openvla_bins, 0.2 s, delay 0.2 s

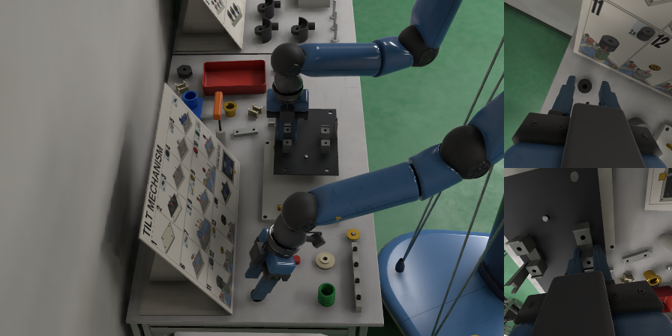R 85 -83 1722, 3 67 74, -100 -2 6, 20. L 8 236 1471, -38 70 61, -23 -71 67, 43. Base. Camera 1286, -4 -67 -74

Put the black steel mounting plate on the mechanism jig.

123 145 114 128 128 128 27 128 128 128 128 128 128 115 128 128 128
